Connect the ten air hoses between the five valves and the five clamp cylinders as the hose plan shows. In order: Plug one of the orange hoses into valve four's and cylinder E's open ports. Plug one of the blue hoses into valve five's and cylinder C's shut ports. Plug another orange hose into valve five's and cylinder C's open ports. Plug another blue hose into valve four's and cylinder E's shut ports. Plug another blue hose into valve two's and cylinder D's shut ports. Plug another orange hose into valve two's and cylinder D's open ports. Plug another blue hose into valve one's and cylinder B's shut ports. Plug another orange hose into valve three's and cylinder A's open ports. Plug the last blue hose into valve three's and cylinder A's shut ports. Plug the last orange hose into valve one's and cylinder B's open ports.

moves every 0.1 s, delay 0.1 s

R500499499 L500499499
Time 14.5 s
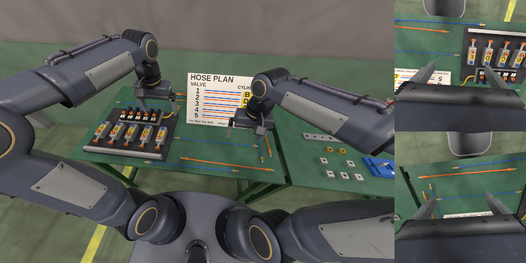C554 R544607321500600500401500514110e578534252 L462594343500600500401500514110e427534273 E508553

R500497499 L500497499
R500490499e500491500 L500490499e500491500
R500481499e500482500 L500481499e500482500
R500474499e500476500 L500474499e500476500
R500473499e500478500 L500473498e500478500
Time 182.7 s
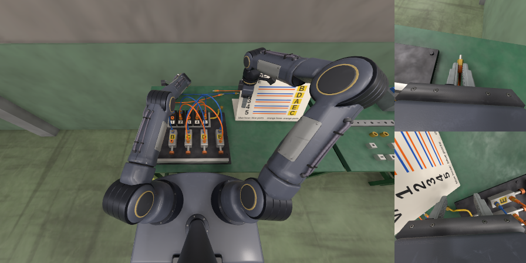C561 R561631373513599496470500404059e574548303 L440669403434575494491500600010e463595335 E500560

R491453522499491495500 L556470509503498469500
R492463517499492496500 L552473508503498471500
R494473512500494497500 L544477507503498475500
R497484507 L532484504502498481500
R499492503500499499500 L521489502502499487500
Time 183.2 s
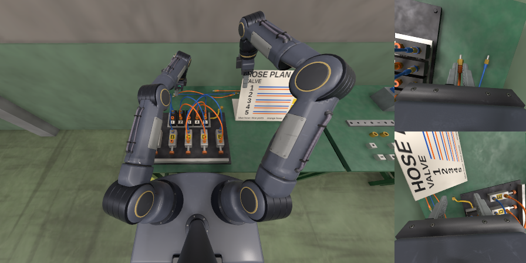C561 R557610383520598497485500401059e566550309 L466655408476597497488500599010e459588334 E500560

L510495500
L503498499
L500500498500500499500
hold
hold
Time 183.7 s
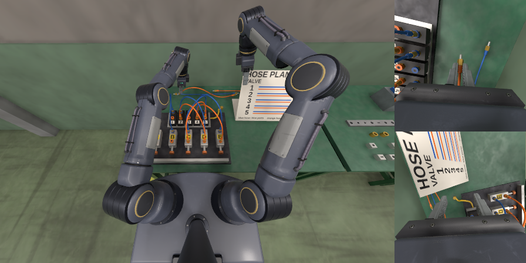C561 R556608384521598497486500401059e565551310 L471652409488599498487500599010e458587334 E500560

hold
hold
L500500498
hold
R499499499 L500500498
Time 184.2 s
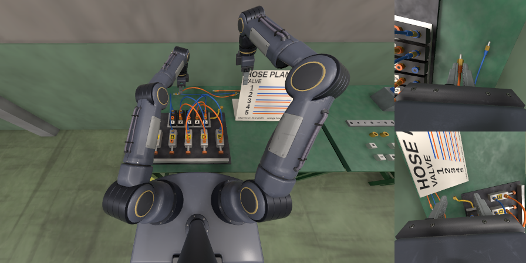C561 R556608384521598497486500401059e565551310 L471652409488599498487500599010e458587334 E500560

hold
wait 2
B500504505
B500516519
B500531538
B500543552
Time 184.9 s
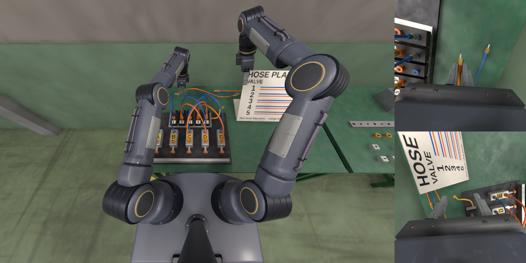C561 R556608384520598497486500401059e563551310 L471652409488599498487500599010e456587334 E500560

B500548558
B500545554
B500534541
B500518522
hold
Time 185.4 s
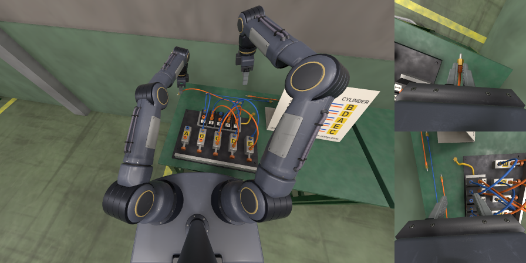C561 R557608384522598497486500401059e567551310 L472652409489599498487500599010e460587334 E500560

hold
hold
hold
hold
hold
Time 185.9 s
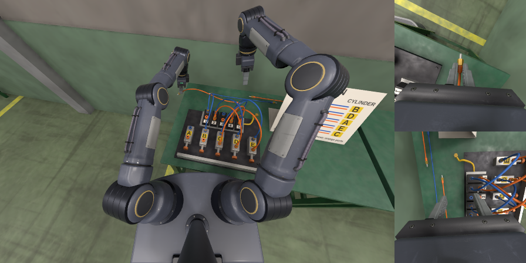C561 R556608384521598497486500401059e565551310 L472652409488599498487500599010e458587334 E500560

hold
hold
hold
R501505502500499498500 L503497493500500498500
R502512507500497495500 L507495488501500496500
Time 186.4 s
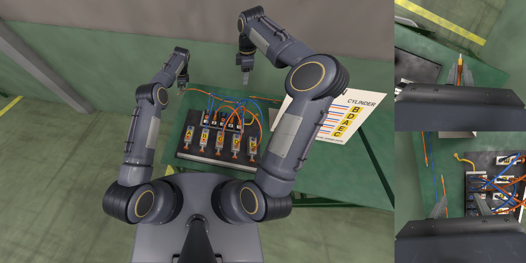C561 R556608384521598497486500401059e565551310 L472652409488599498487500599010e458587334 E500560

R502522512499496492500 L509493484501500494500
R503530517499495490500 L511493482501501492500
R505542523499493486500 L511493481501501492500
R506550528500491483500 L510494483501501493500
R506554530500490482500 L507495488500501495500
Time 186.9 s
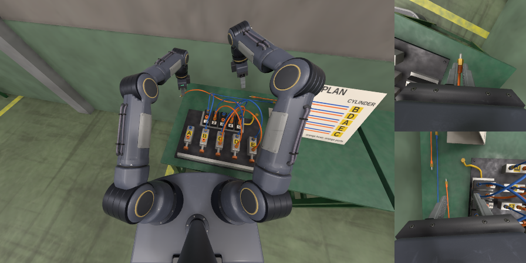C561 R558621392536593497494500400059e559558319 L476650402499600500488500599010e452574329 E500560

R507555530501490483500 L503497493500500497500
R508552526501492485500 L501498497500500499500
R509547521502493487500
R508537514502495491500 L500499499
R508527509502497495500
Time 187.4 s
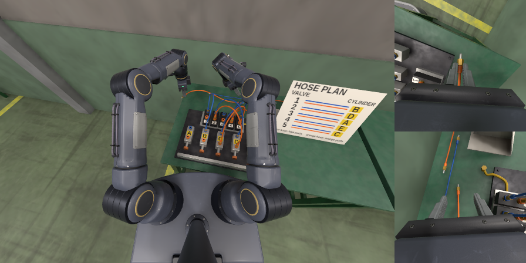C561 R562648406560580505509499400059e548578331 L478649399503600500488500599010e449570327 E500560

R507517504501498498500
R505510501
R502504499
hold
hold
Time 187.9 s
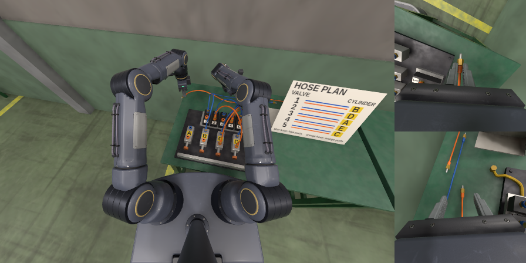C561 R565658409564577508512500401059e547584334 L478649399503600500488500599010e449570327 E500560

hold
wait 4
R502502499500501499463
R504507499
R507514498500503499500 L500499500
R510518498500504499500
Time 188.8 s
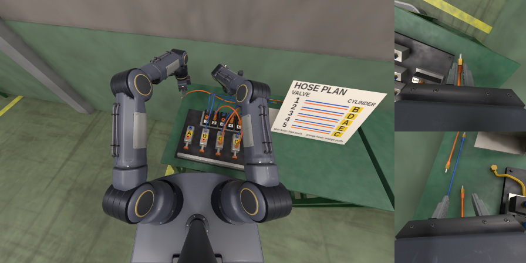C561 R566660409564576507511500401043e547585334 L478649399503600500488500599010e449570327 E500560

R511521498500504499500 L500499499
R512522498501504499500
R511521498501503499500
R508519498500502499500
R505516498500501500500
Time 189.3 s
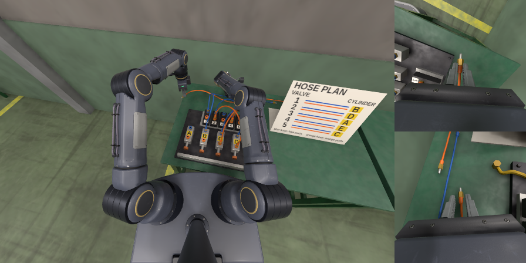C561 R572671409566575503504500400022e548594336 L478649399503600500488500599010e449570327 E500560

R504512499
R503508499
R501505499
R500501499
hold
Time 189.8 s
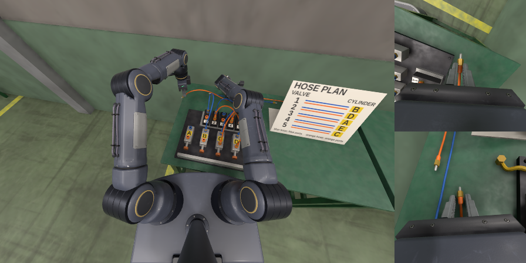C561 R573676409566575502503500400022e548598337 L478649399503600500488500599010e449570327 E500560

R500499498500500500478
hold
hold
hold
hold
hold
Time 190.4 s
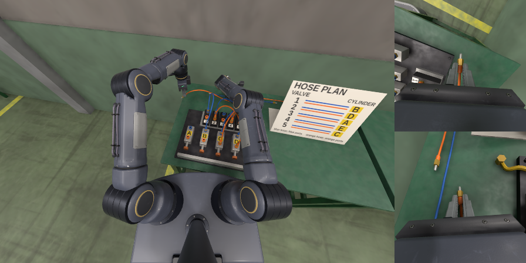C561 R573676409566575502503500400010e548598337 L478649399503600500488500599010e449570327 E500560

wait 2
R500496499 L499497498
R499491499 L499495496
R497483499 L498492494500500501500
R495475500500499502500 L497490493500500502500
R491464501500498504500 L496487492500500502500
R487457502500496506500 L496484490500499502500
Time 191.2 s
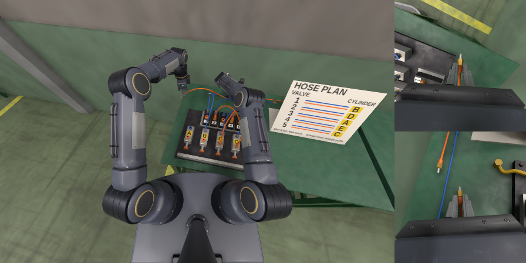C561 R572670409565576503504500400010e548594336 L478646397502600500488500599010e449568326 E500560

R481448504499495508500e505474491 L495482488499499503500
R478444504499493509500 L495481487499500503500
R478444500499490510500 L497480484500501502500
R478447493498487511500 L499477478500502502500
R478448484497483512500 L501473470500503501500
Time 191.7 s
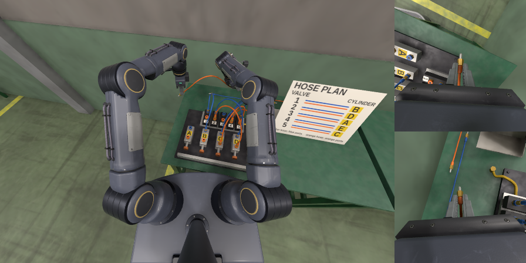C561 R563645411553584508515500401010e551578331 L476637392498600500488500599010e448560321 E500560

R479454476496479512500 L504471464500504500500
R481457467495474513500 L507468456500506499500
R483460459493470513500 L509466450499508498500
R483462455492468512500 L510464446499509497500
R483464454491468511500 L510464446499509497500
